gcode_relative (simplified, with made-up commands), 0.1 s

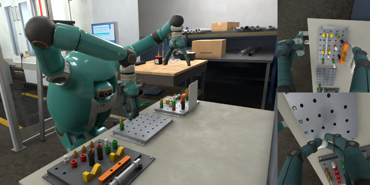R 431 -155 77, 0 -1 -100, 97 -25 1, 5, tips 0 -12 145, 12 10 147, -12 11 147. L 417 334 226, 0 0 -100, 100 -1 0, 126, tips 0 75 145, 12 -74 147, -12 -74 147. Base. Camera 908 -757 390, -56 78 -27, 82 57 -4

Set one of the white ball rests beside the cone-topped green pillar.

T1 G91 G1 X0.6 Y4.4 Z-8.1 A-0.1 B-0.2 C-0.2 S0.0
